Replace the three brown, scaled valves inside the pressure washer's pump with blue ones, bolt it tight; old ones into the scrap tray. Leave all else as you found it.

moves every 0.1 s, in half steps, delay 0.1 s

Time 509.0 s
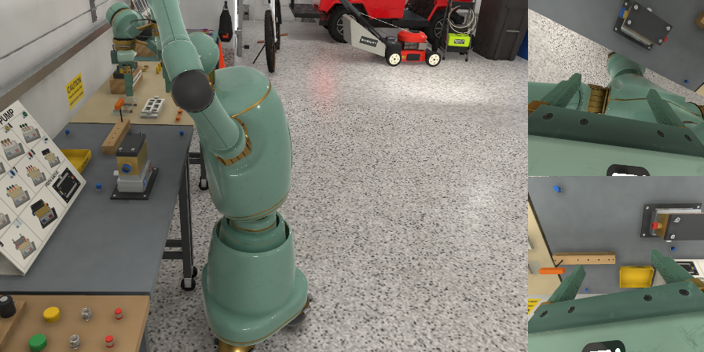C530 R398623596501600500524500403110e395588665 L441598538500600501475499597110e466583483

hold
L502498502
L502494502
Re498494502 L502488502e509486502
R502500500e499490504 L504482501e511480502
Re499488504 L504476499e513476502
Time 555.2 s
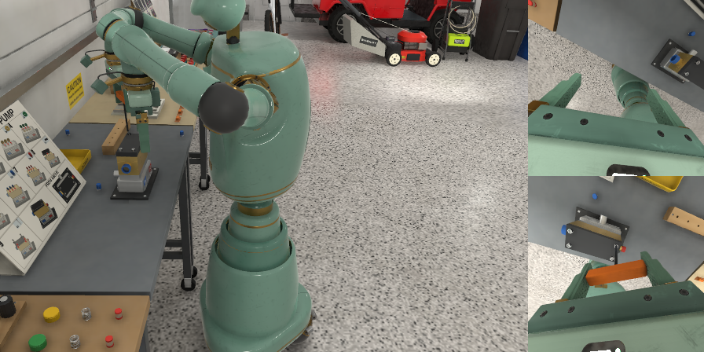C530 R403624561501600501444500583079e395576632 L434617489500600501470499595110e486576440

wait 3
R502498502
R502498502500502500500
R502498502
hold
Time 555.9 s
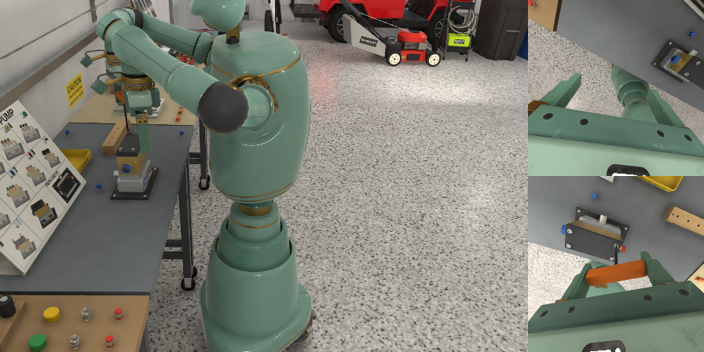C530 R403624561501600501444500583079e395576632 L434617489500600501470499595110e486576440

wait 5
R502500502
R502502502
R500504500
R500504500
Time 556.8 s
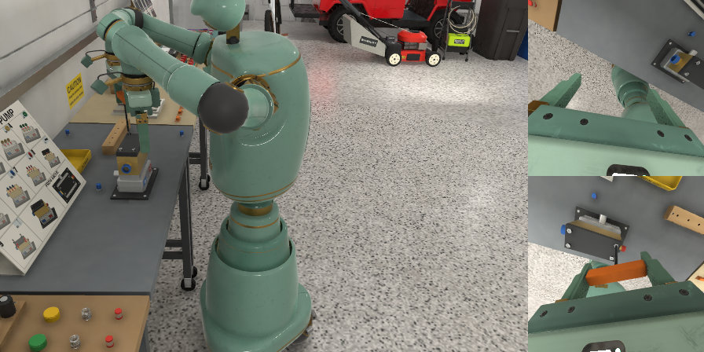C530 R403624561501600501445500583079e395576633 L434617489500600501470499595110e486576440

R500504500
hold
R502504502
R502504502
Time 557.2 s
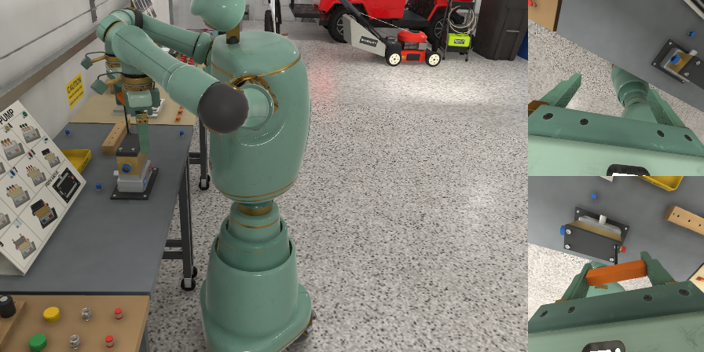C530 R403625561501600501445500583079e394577632 L434617489500600501470499595110e486576440

R502504502
hold
R500504500
hold
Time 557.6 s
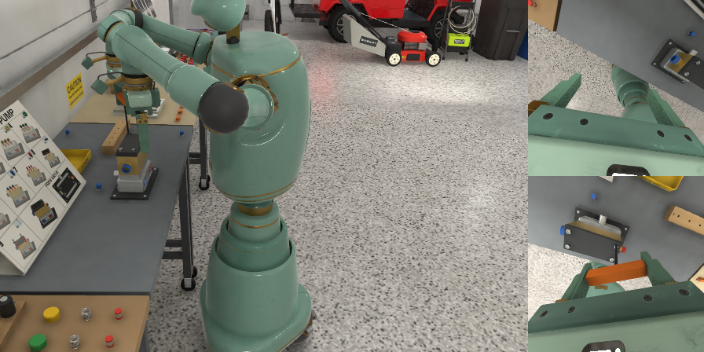C530 R403626561501600501445500583079e394577633 L434617489500600501470499595110e486576440

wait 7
R502502502
hold
R500500500
hold
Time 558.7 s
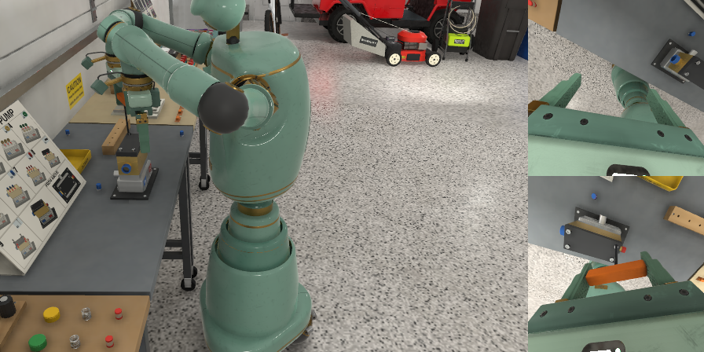C530 R403626561501600501445500583079e394577633 L434617489500600501470499595110e486576440

R502498502
hold
R504498501
hold
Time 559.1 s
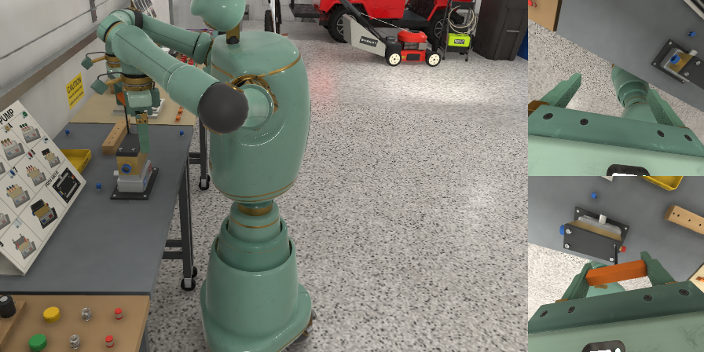C530 R403626562501600501445500583079e394577633 L434617489500600501470499595110e486576440

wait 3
R500500502
R500502502
R500504500
R500504500
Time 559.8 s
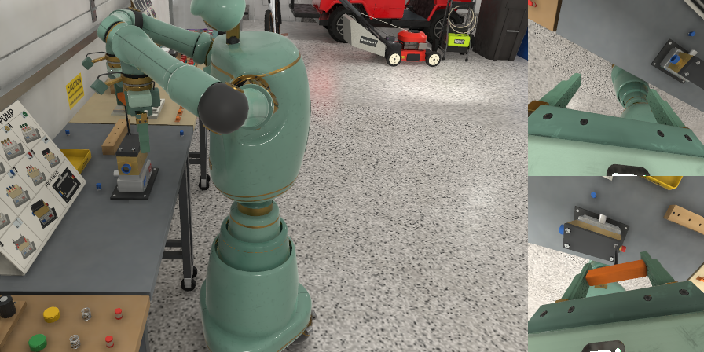C530 R404626562501600501445500583079e394577633 L434617489500600501470499595110e486576440

R500504500500504500500
R498502500500510500500
R502500500500516502500
R502502500500518502500
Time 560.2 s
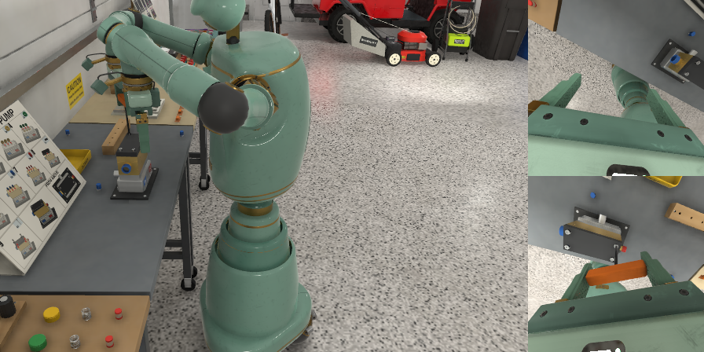C530 R403626562502600501448500585079e394578633 L434617489500600501470499595110e486576440

R500502500500518500500
R502500502500518500500
R502498502500518500500
R502498502500518500500
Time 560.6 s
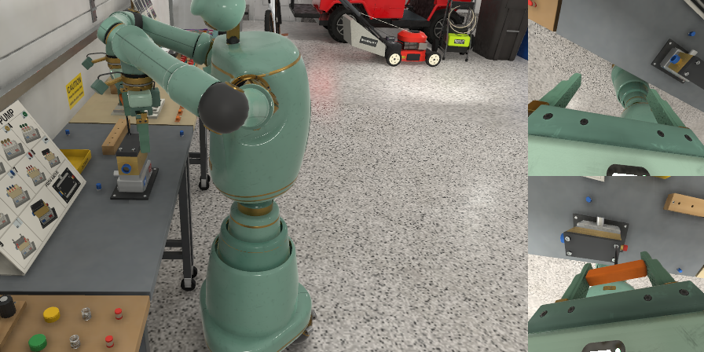C530 R404626562501600501460500592079e394578633 L434617489500600501470499595110e486576440

R502498502500520500500
R502498502500520500500
R500498500500518498500
R500500500500518498500
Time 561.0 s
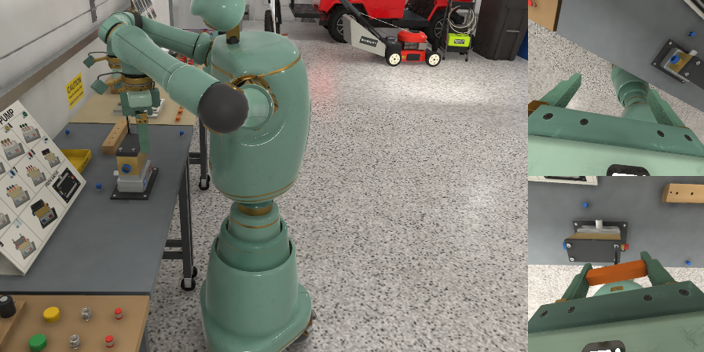C530 R404626562501600500473500596079e394579633 L434617489500600501470499595110e486576440

R502498500500516500500
R502496500
R502492500
R502490502
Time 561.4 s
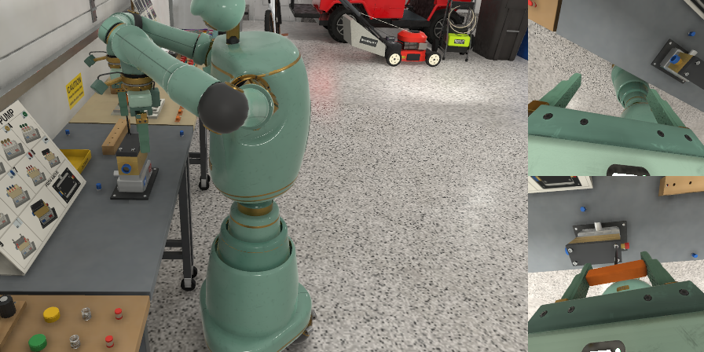C530 R404626562501600500483500598079e394579633 L434617489500600501470499595110e486576440

R502492500
R502500498
R500502498
R499502496
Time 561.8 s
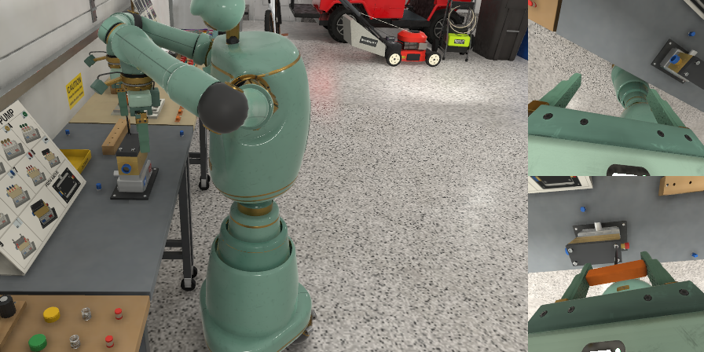C530 R404626562501600500483500599079e394579633 L434617489500600501470499595110e486576440

R500504498
R500502502
R501500504
hold
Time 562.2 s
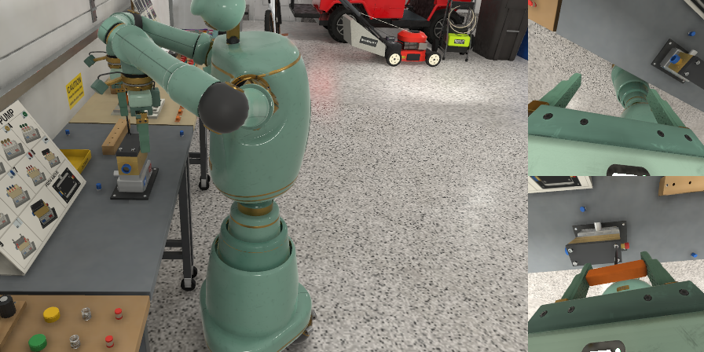C530 R404626562501600501483500598079e394579633 L434617489500600501470499595110e486576440

hold
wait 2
R500500500
R502498500502496500500
R502498500502490500500
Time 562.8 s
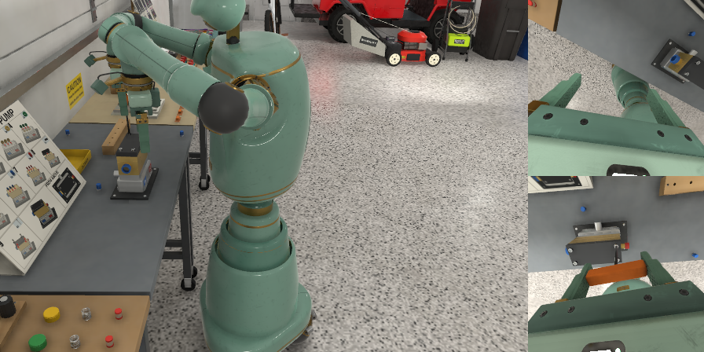C530 R404626562501600500483500598079e394579633 L434617489500600501470499595110e486576440

R502498502500484500500
R500498502500480500500
R500498502500480500500
R500498500502482500500
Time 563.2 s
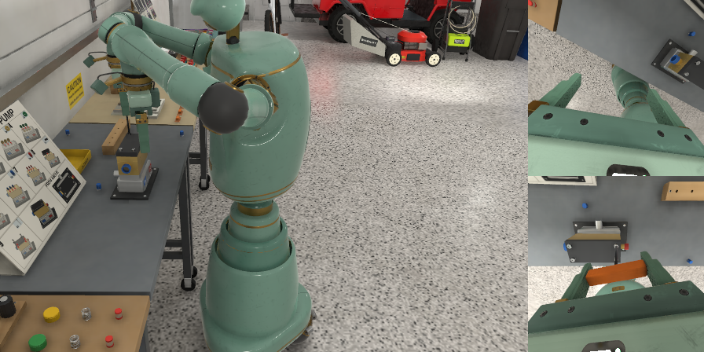C530 R404626562501600500472500596079e394579633 L434617489500600501470499595110e486576440

R500500500502484500500
R500500500500482500500
R500498502498482500500
R500498500500482500500
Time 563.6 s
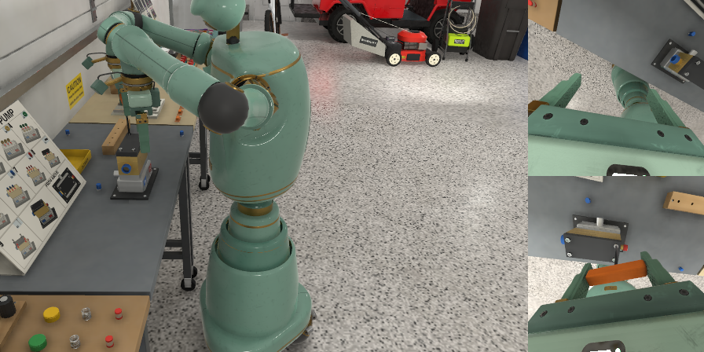C530 R404627562501600501459500591079e394578633 L434617489500600501470499595110e486576440

R500498502500482500500
R502498500500482502500
R502498500500486502500
R502496500
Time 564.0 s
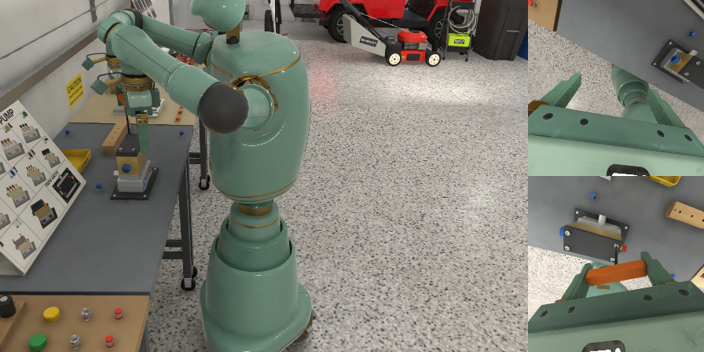C530 R404626562501600501447500585079e394577633 L434617489500600501470499595110e486576440

R500492502
R500490502
R500492500
R502500498
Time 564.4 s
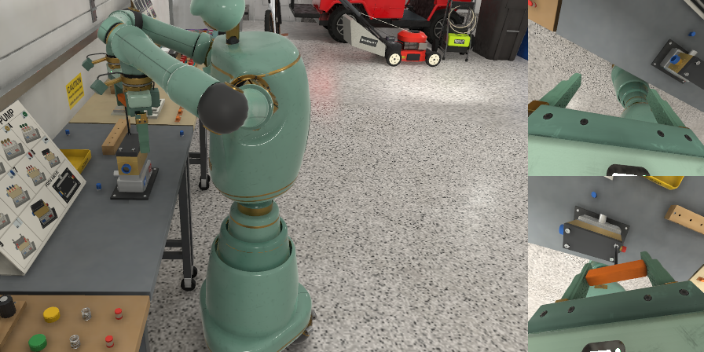C530 R404626562501600501444500583079e394577633 L434617488500600501470499595110e486576440

R499502496
hold
R497502496
R500500500
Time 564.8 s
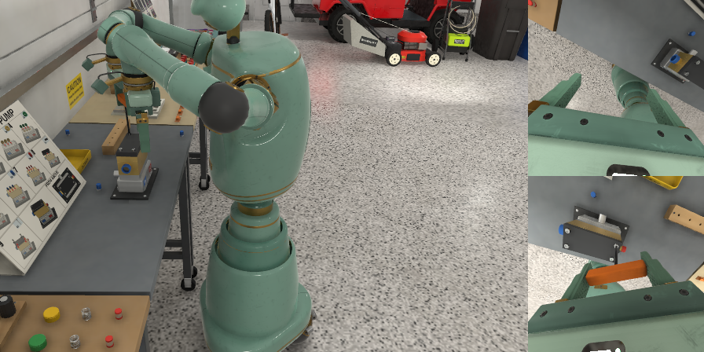C530 R404626561501600502444499583079e395577632 L435617489500600501470499595110e486576440

R500500502
hold
hold
R498502498
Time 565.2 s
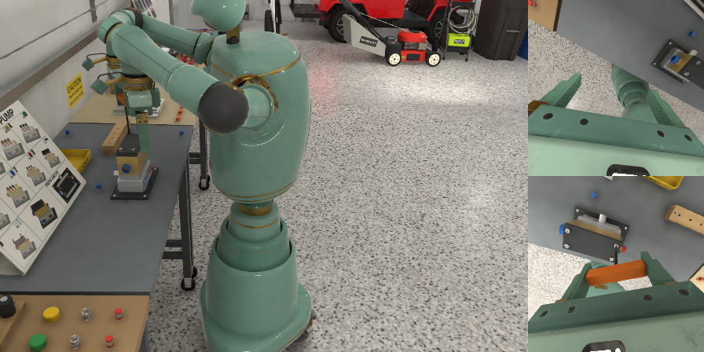C530 R404626562501600501444500583079e394577632 L434617489500600501470499595110e486576440

R498504498
R497504496
R498504498498504500500
R500504502498512500500
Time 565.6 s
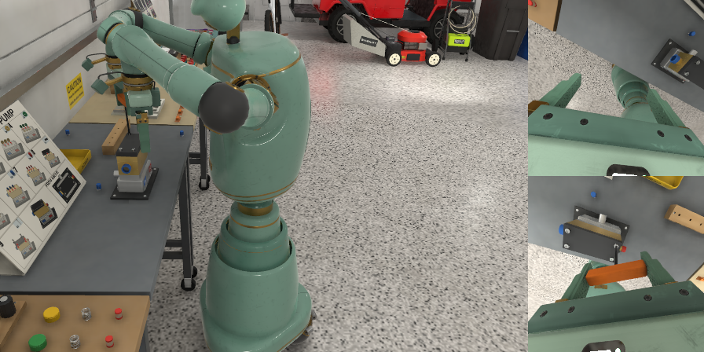C530 R404626561502600502444500583079e394577632 L435617489500600501470499595110e486576440

R502504502498516502500
R502504500500518502500
R500500500500518500500
R500498500500518500500
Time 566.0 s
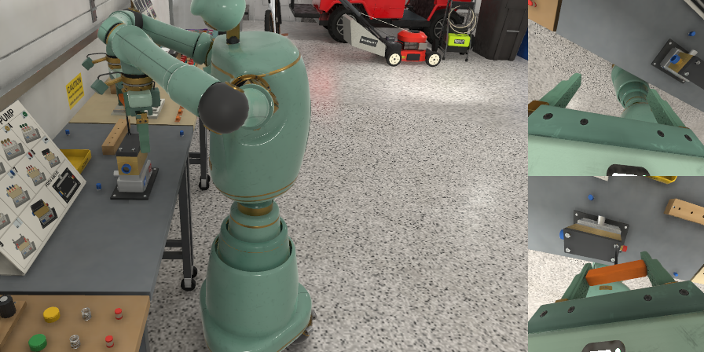C530 R404627561501600501454500589079e394577632 L434617489500600501470499595110e486576440

R502498500500518500500
R502498500500518500500
R502498502498518500500
R502498502498518500500
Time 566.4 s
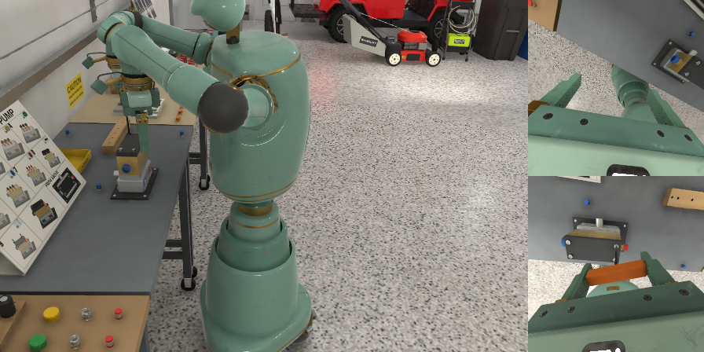C530 R404626561501600501466499594079e394578632 L434617489500600501470499595110e486576440

R502498500500518500500
R502498502500518500500
R502498502500514500500
R500494502
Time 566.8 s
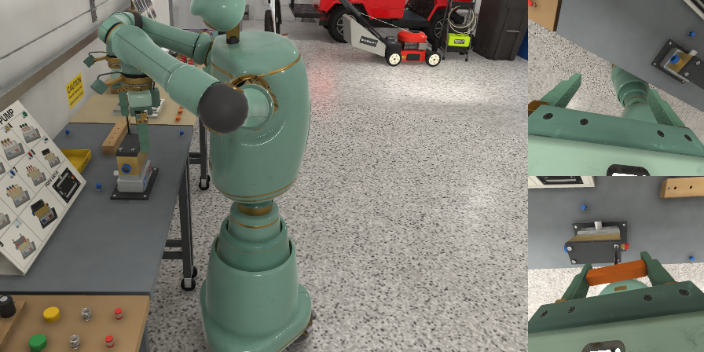C530 R404626562501600500480500598079e394579633 L434617489500600501470499595110e486576440

R500492500
R502490500
R500494500500502500500
R500500500
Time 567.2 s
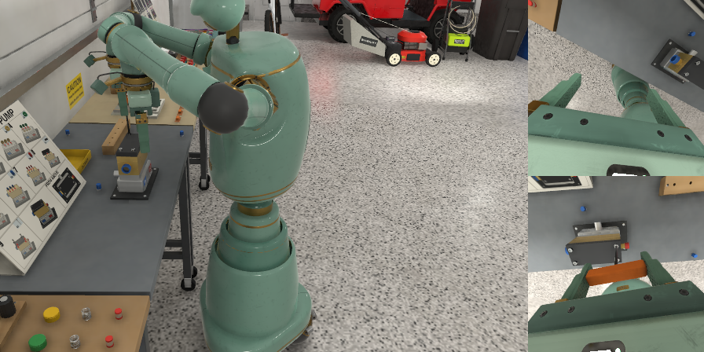C530 R404626562501600500482500598079e394579633 L434617489500600501470499595110e486576440

R498502498
R496502499
hold
R500502502
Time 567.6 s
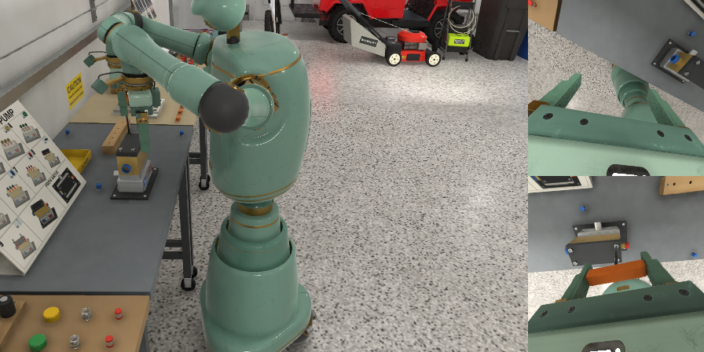C530 R403626562502600501483500598079e394579633 L435617489500600501470499595110e486576440

R500500502
R500500502
hold
R502500502
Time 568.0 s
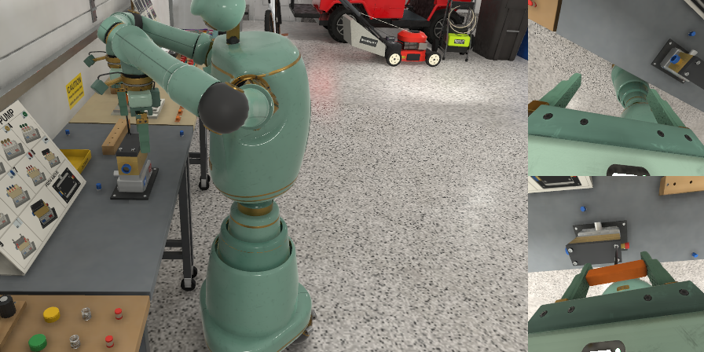C530 R404626562501600500483500598079e394579633 L434617489500600501470499595110e486576440

hold
hold
R502498500502496500500
R502498500502488500500
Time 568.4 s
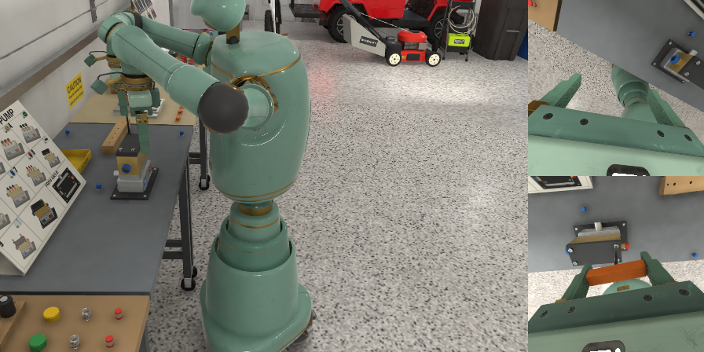C530 R404626562501600500483500598079e394579633 L434617489500600501470499595110e486576440

R502498502500484500500
R502498502500482500500
R500498502500482498500
R500498500502482498500
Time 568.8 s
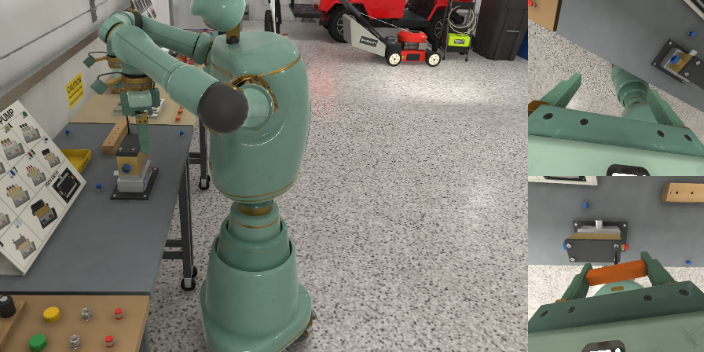C530 R404626562501600500470500596079e394578633 L434617489500600501470499595110e486576440

R500498502500482500500
R502500502500482502500
R500500500500482500500
R500502500500482500500
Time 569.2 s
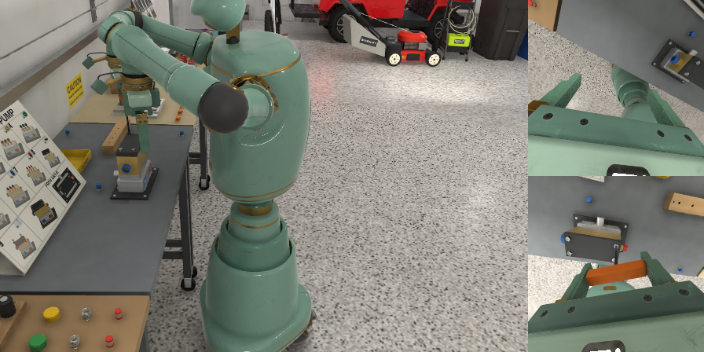C530 R404626562501600500458500591079e394578633 L434617489500600501470499595110e486576440

R500504500500482500500
R500504502500482500500
R500504502500486500500
R500500502
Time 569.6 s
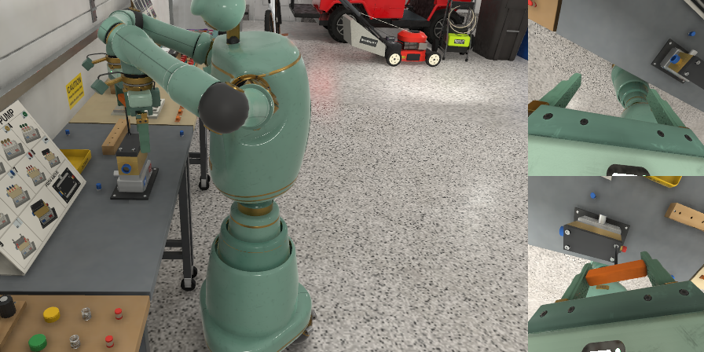C530 R404627562501600500446501584079e394577633 L434617489500600501470499595110e486576440

R500498500
R500496500
R500494502
R498494502500500502500
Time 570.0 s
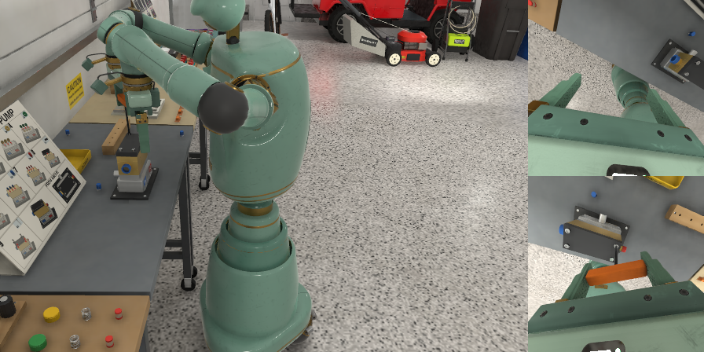C530 R404626562502600501445500583079e394577633 L434617489500600501470499595110e486576440

R498498502
R496500503
R496502501
hold
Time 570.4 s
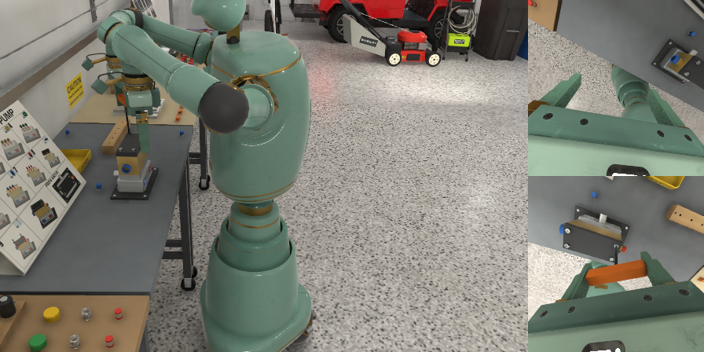C530 R404626562502600500444501583079e394577633 L435617489500600501470499595110e486576440

R500502500
R502502500
hold
R500500500
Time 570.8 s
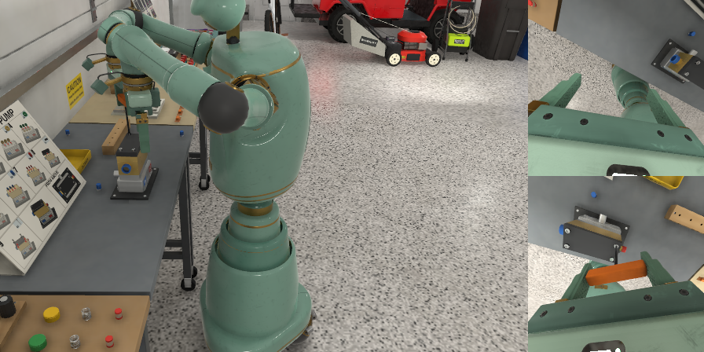C530 R404626562501600501445500583079e394577633 L434617489500600501470499595110e486576440

R500498500
hold
R500498500500504500500
R500498500500512500500
R502498500500516500500
R502498500500518500500
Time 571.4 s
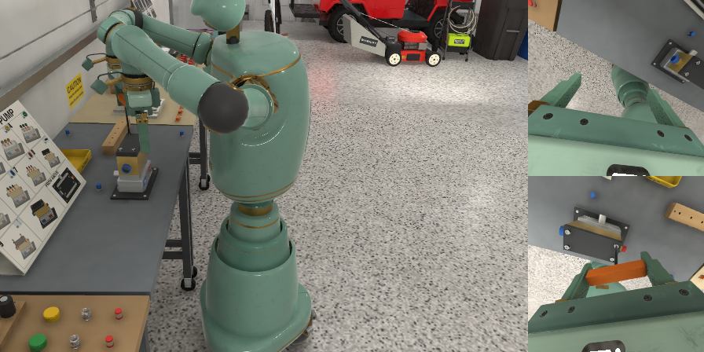C530 R404626562502600501448500585079e394577633 L434617489500600501470499595110e486576440

R502498500500518500500
R502500500500518500500
R502500502498518500500
R502500502498518500500
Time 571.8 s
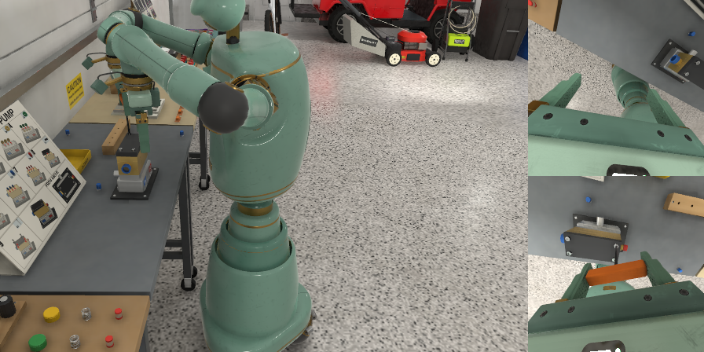C530 R404626561501600501460499592079e394577632 L434617489500600501470499595110e486576440

R502498500500518500500
R502498500500518500500
R502498500500518500500
R500498500500518498500
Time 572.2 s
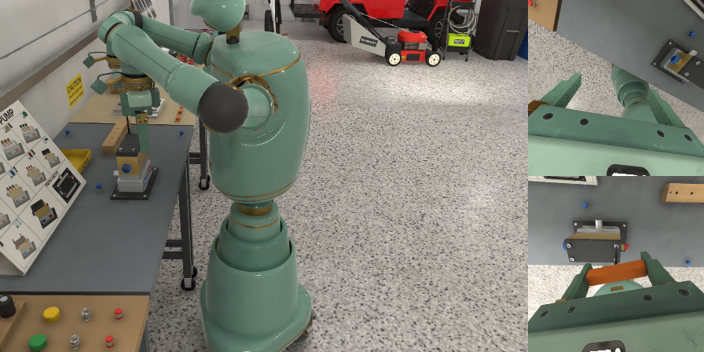C530 R404626562501600501474499596079e394578633 L434617489500600501470499595110e486576440

R500498500500514498500
R502494502
R502492502
R502490500
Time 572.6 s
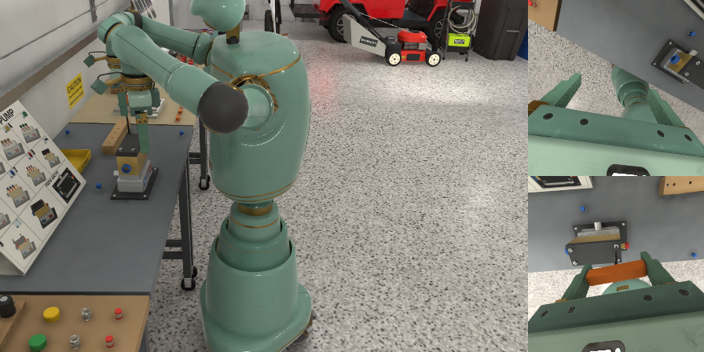C530 R404626562501600501483500598079e394578633 L434617489500600501470499595110e486576440

R500494500
R500500500
R500502500
R498502500
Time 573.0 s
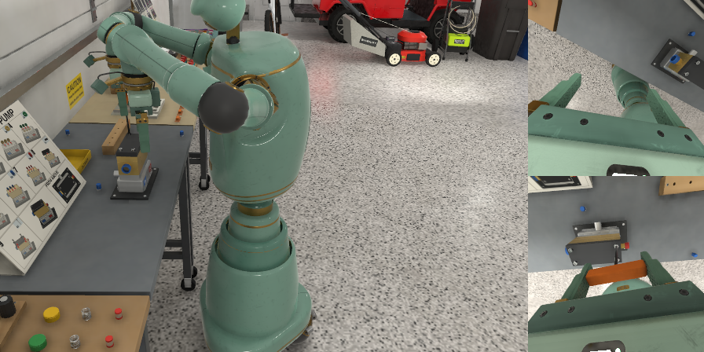C530 R404626562502600501483500598079e394578633 L434617489500600501470499595110e486576440

hold
R498502502
R500500502
hold
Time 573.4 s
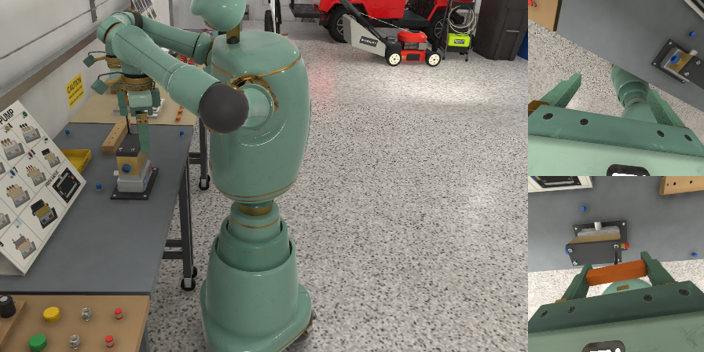C530 R403626562502600500483500598079e394579633 L434617489500600501470499595110e486576440

hold
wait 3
R502498502500496502500
R502498502500490502500
R500498502500484500500
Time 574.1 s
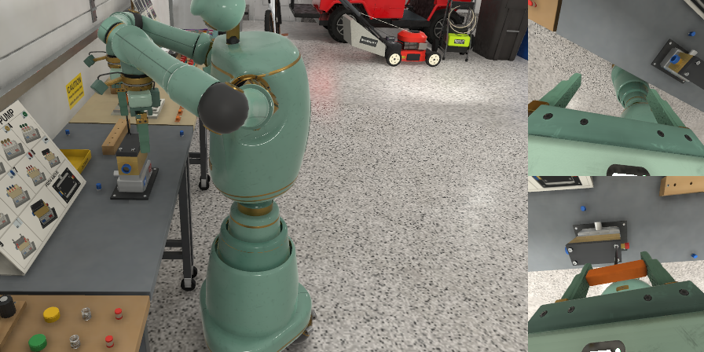C530 R404626562501600500481500598079e394579633 L434617489500600501470499595110e486576440

R500500500502482500500
R500500500502482500500
R500500502500480500500
R502498502500482500500
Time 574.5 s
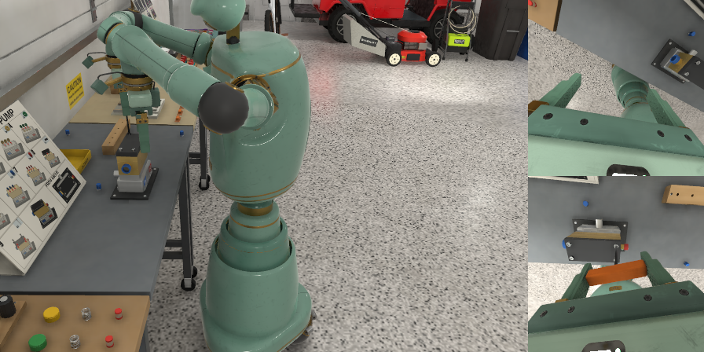C530 R404627562502600501467500595079e394578633 L434617489500600501470499595110e486576440

R504498499500482502500
R504498499500482502500
R502498502500482500500
R500498502500482498500
